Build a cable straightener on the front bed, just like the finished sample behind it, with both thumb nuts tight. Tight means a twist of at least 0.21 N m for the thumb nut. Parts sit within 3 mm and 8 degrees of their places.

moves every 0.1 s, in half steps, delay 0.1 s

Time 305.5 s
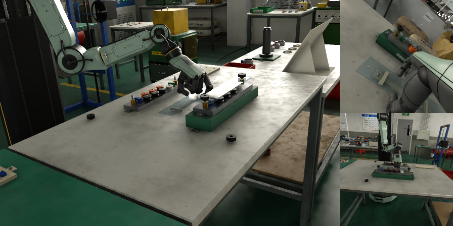C521 R517603553499600502583502444032t521521633i521592634m508554576r487552567e405562565

Rt498499503
Rt499499502
Rt501499501i500500499m500499506r500498505
R500498500t501498501m500500507r500497508
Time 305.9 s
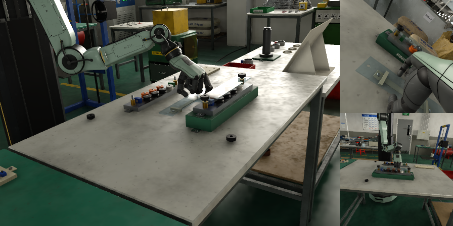C521 R517603553499600502583502444035t519520636i521595639m508554576r487552567e405562565

R500494500m500500507r500497508
R500486498m500500507r500499507
R497480494m500499506r500500505
R492478487m500499505
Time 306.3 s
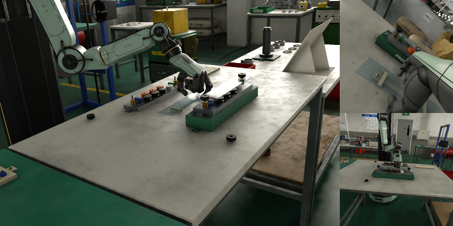C521 R517600553500600502583501444036t520518637i521594638m508553586r487548577e405561565

R483476476498500498500
R476478470m500500501
R476486470
R483494476
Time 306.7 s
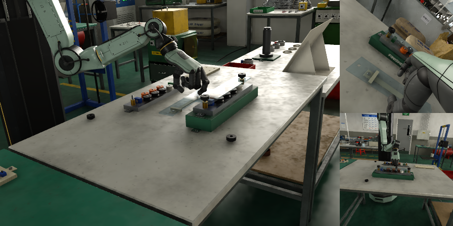C521 R513596547501600501583500444036t520518637i521594638m508552589r487549579e402562564

R490500487500502500500
R495500493
hold
hold
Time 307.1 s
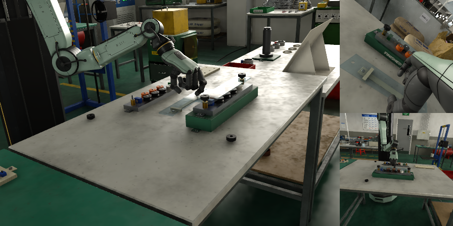C521 R511595544501600501582500443036t520518637i521594638m508552589r487549579e400563564

hold
Rt500499501i500501502m500500501
Rt501494506i501509508m499501514
Rt503484510i504520511m498513537
Rt499476509i505526508m499546554
Rt498477504i508519503m501563544
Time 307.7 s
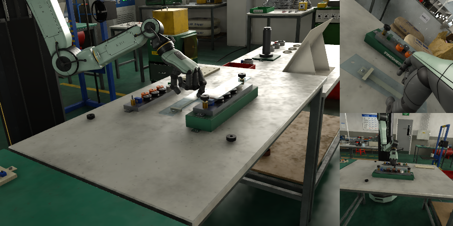C521 R511595545501600501582500443049t521511643i522605646m507553606r487549579e400563564

Rt499485501i507509500m502553521
Rm502532504
Rt500498500i502501500m501515500
hold
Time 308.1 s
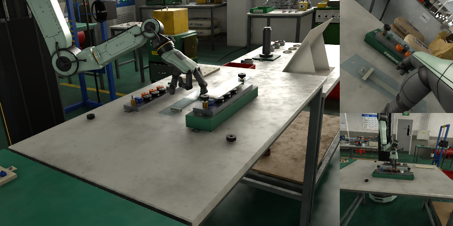C521 R511595545501600501582500443115t520487647i530625649m508618650r487549579e400563564

hold
R502506500t500501500i500499500m500500499
R504512498t500504501i500496501m500496500
R504514498t500507501i500493501m500492500
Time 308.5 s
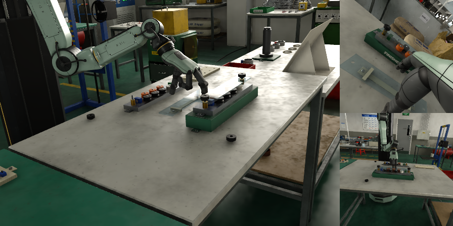C521 R511596545501600501582500443115t520487648i531625649m508625650r487549579e400563564

R502514500t500510501i500493499m500490500
R500514500t500511500i500495498m500489500
R498512500t499511500m500489500
R498508500t499510500i500496499m500489500
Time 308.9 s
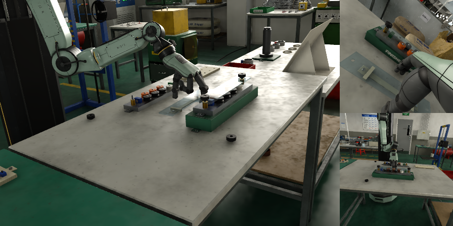C521 R511599544501600501582500443096t520498649i530612651m508615650r487549579e400563564

R500506500t500510500i500493500m500489500
R500504500t500504500i500490500m500495500
Rt500503500i500495500m500495500
Rt500503500i500495500
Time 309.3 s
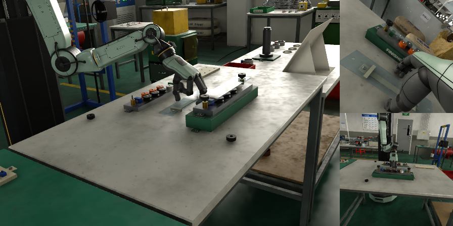C521 R511601544501600501582500443074t520510649i530605650m508602650r487549579e399563564

Rt500502500i500499500m500499500
Rt500506500i500496500m500497500r500500498
Rt500501500m500498500r500500501
Rt500504500i501495500m500495500r500500501
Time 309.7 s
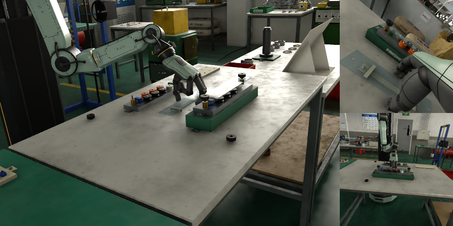C521 R511601544501600501582500443068t519512649i530601650m508599650r487549579e399563564

Rt500504500i501495500m500495500
Ri500495500m500495500
Rt500504500i500495500m500495500
Rt500504500i500495500m500495500
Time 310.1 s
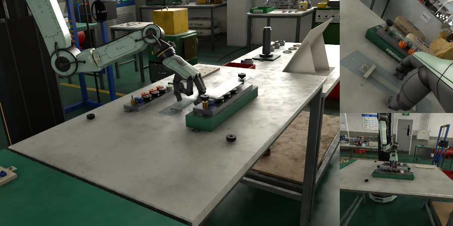C521 R511601544501600501582500443058t519517649i531595650m508593650r487549580e399563564

Rt500504500i500495500m500495500
Rt500499500i500495500m500501500
Rt500505499i500499500m500498499
Rt501513498i499496499m500494498r500500497
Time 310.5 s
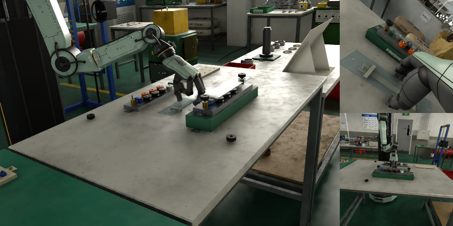C521 R511601544501600501582500443054t519517649i531590650m508591650r487549580e399563564

Rt501522497i499493499m500490498r500500496
Rt501521497i499491499m500490498
Rt501521496i499489498m500489497r500500497
Rm499488497r500500497
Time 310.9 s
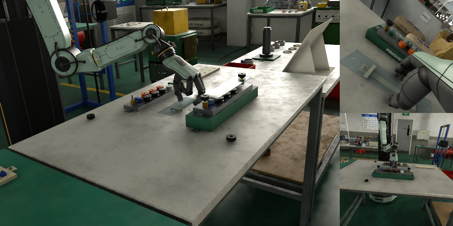C521 R511601544501600501582500443050t520521649i531590650m508590650r487549576e399563564

R500500500500498500500r500500497
Rr500500497
Rm500489497r500501497
hold
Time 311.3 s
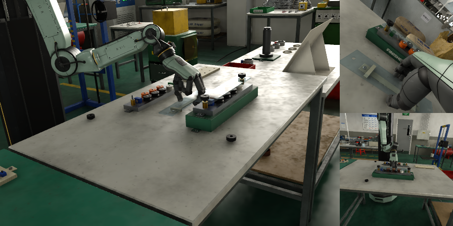C521 R511601544501600501583500444050t519520648i531590650m508590650r487549572e399563564

R500496500r500501497
R500490498
R502486498
R502484498r500501498
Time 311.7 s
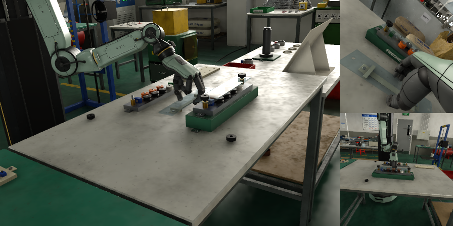C521 R511599544501600501583500444050t519520648i531590650m508590650r487550569e399563564

R500480500
R500478500
R502476500
R502476500
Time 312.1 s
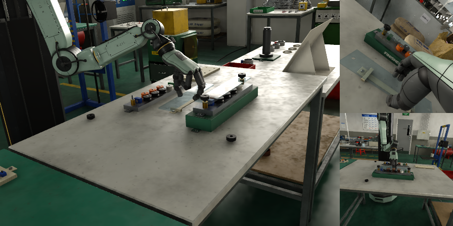C521 R511595544501600501583500444050t519520648i531590650m508590650r487551567e400562564

R500486500
hold
hold
R491492505
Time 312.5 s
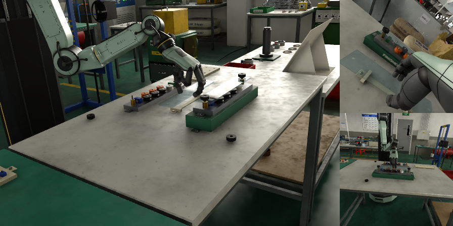C521 R511593544501600501583500444050t519520648i531590650m508590650r487551567e402562564

R479482512
R470476522
R465474526
R455484531500502500500
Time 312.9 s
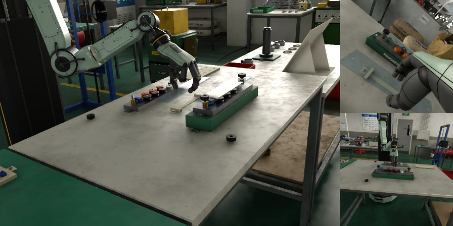C521 R506589547501600501583500444050t519520648i531590650m508590650r487551567e399563564

R448494536
R448498538
R448500538500502502500
R448500536
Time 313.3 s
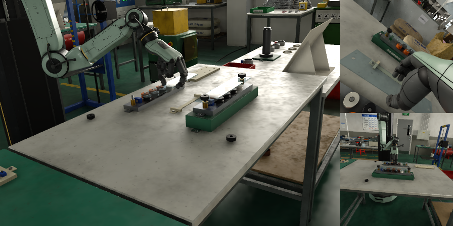C521 R495587556501600500582499443050t519520648i531590650m508590650r487551567e389564566

R450500536500502500500
R454498534
R457498531500500502500
R468504524
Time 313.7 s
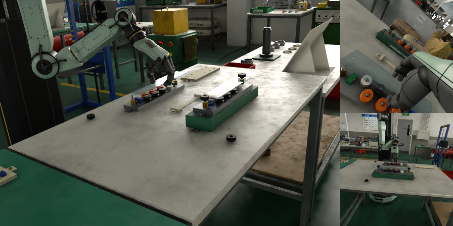C521 R484587563502600500581498442050t519520648i531590650m508590650r487551567e379565565

R483508514
R493508507
R498506502
hold
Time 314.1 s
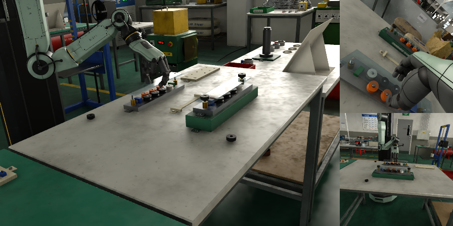C521 R480588566501600500581499442050t519520648i531590650m508590650r487551567e375565565

hold
hold
R500502500
R500504500
R498504500
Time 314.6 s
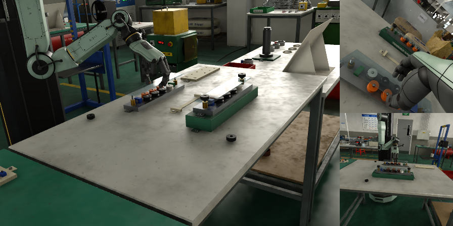C521 R481589566501600500581499442050t519520648i531590650m508590650r487551567e375565565

R498504500
R500506500
R500506500
R498504500
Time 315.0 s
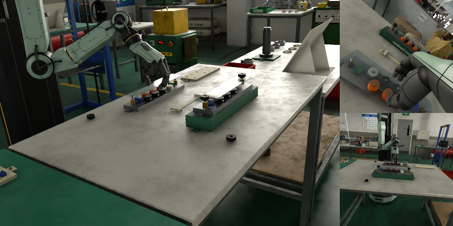C521 R480590566501600500581499442050t519520648i531590650m508590650r487551567e374565564

R498504500
R500502500
hold
hold
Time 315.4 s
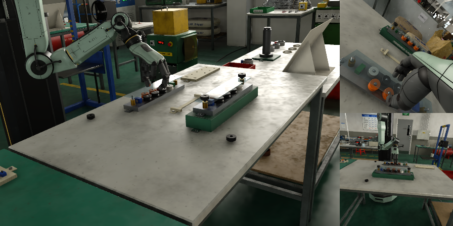C521 R480591566501600500581499442050t519520648i531590650m508590650r487551567e373565564

R500502500
R500506500
R500506500
R498506500
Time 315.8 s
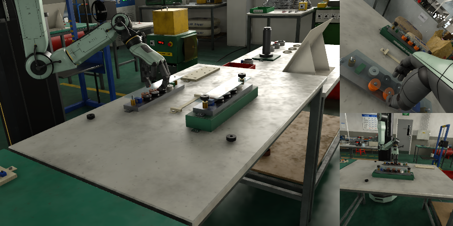C521 R480592566501600500581499442050t519520648i531590650m508590650r487551567e373565564

R498508500
R500508500
R500508498
R500508498
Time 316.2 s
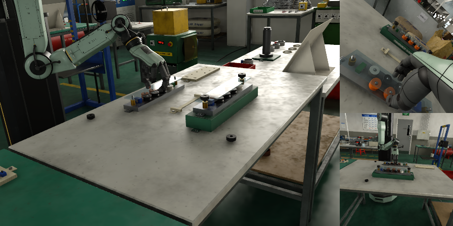C521 R480593566501600500581499442050t519520648i530589650m508589650r487551567e373564564

R500508500
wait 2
R500506500
R500504500
R502504500
hold
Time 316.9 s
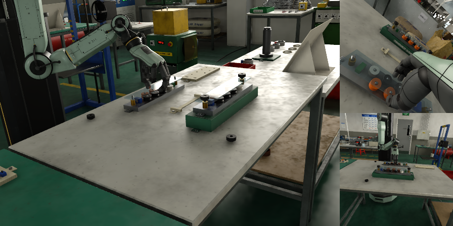C521 R480593566501600500581499442050t519520648i530589650m508589649r487551567e373565564

hold
R500498502
hold
hold
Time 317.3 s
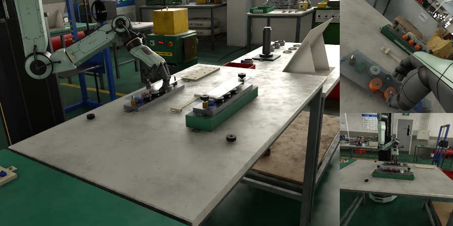C521 R481594566501600500581499442050t519520648i530589650m508589650r487551567e373565564

R500500498
R500502498
R500504500
R500504500
hold
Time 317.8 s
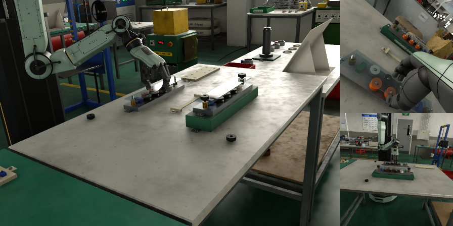C521 R481594566501600500581499442050t519520648i530589650m508589649r487551567e373565564

R500504500
hold
R500502500
Rt501516498i500493499m499492498r500501500
Rt500505500i500498500m500497500
R500500500t500499500i500501500m500501500r500499500
Rr500499500
R498500500i500501500m500501500
R498496500t500499500i500501500m500501500
R500492500t500497500i500503500m500503500
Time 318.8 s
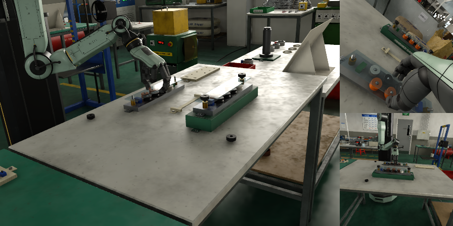C521 R481594566501600500581499442054t519518648i531591650m508591650r487551567e373565564

R502486500t500496500i500505500m500506500r500499504
R502484502m500505500r500499506
R500480502t501500500r500500508
R498476500t500501500r500499507
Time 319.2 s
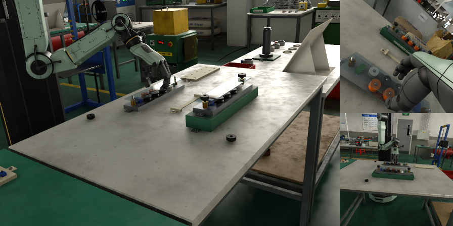C521 R481592566501600500581499442062t519514648i531595650m508596650r487550571e374565564

R500482500i500501500r500499506
R500494500
hold
Rr500500501
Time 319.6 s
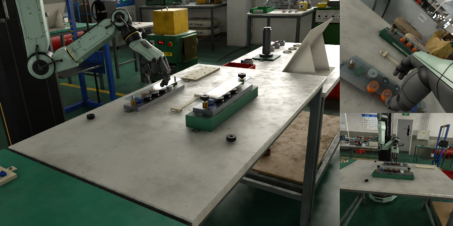C521 R480588566501600500581499442062t519515648i531597650m508597650r487549579e375565565

R502498498t500502500i500498500m500498500
R507488489t500505500i500495500m500495500
R511478477500498500500t500505500
R513476452t500505500i500495500m500495500
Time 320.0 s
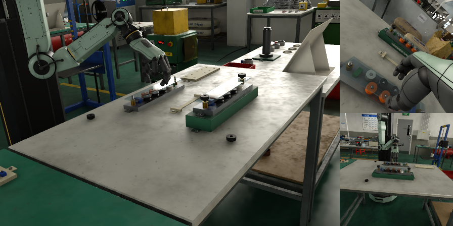C521 R482586565501600500582499442056t519518649i531594650m508594650r487549579e376565565

R512480430500496500500t500504500i500495500m500495500
R508488414t500504500
R506494409498496500500t500504500i500497500m500497500
R503496405498496500500t500502500i500499500
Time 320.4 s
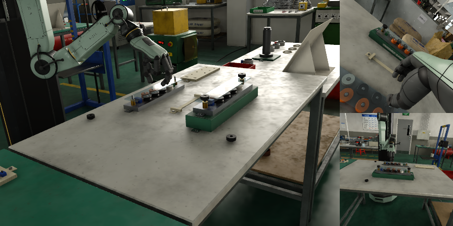C521 R484583548501600501583500444046t520523649i531588650m508588650r487549580e379565565

R503496403500496498500t500508499i500496500m500495499r500500498
R505496407500496498500t500499500i500501500m500499500r500500501
R503496407498496500500t500499500i500501500m500501500r500500501
R505496407498496500500r500500501
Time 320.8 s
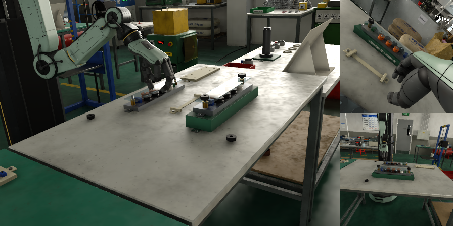C521 R485582527501600501585500448040t520526648i531586650m508585649r487548579e383565564

R507498407498496500500
R507500405498496500500
R507500405498496498500
R512500408498496498500
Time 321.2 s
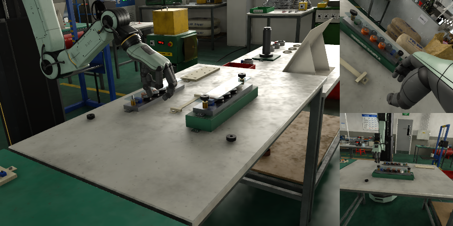C521 R486582506500600501587500451044t519525648i531588650m508587650r487549580e391564558

R522498413498496500500
R541496421498496500500
R558494425498496500500
R564494428500496500500
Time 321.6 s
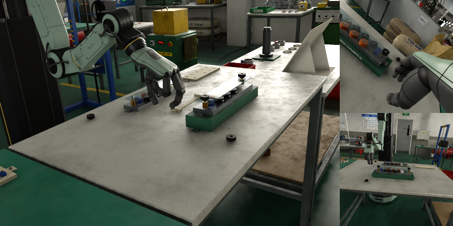C521 R493581487500600501589500454044t519525648i531588650m508587650r487549580e401561547

R564496430500496498500
R569500438498496498500
R575504449498496498500
R582510460498496498500
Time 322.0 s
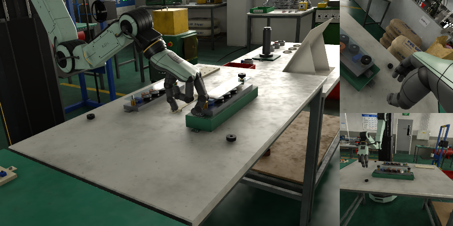C521 R508581472500600501591501458044t519525648i531588650m508587650r487549580e415553534

R589516472
R591512490498498498500
R585506506
R565514509498498498500
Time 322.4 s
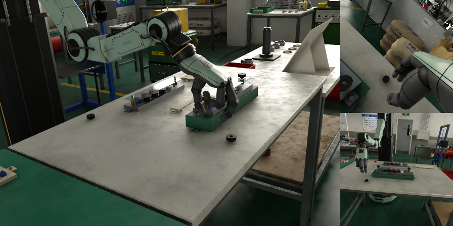C521 R527584466500600501592501460044t519525648i531588650m508587650r487549580e429543526

R544528501
R527540491
R515544486
R505534491
